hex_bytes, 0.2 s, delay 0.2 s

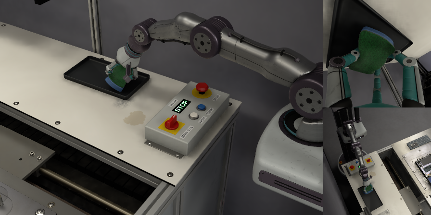R -137 782 1224, -43 82 36, -76 -55 34, 50, tips 0 -39 123, 24 14 123, -25 14 122. Camera 836, 1 60 80, 100 -1 0

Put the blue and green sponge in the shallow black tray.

800800800800800800B34800800800800800800800800800
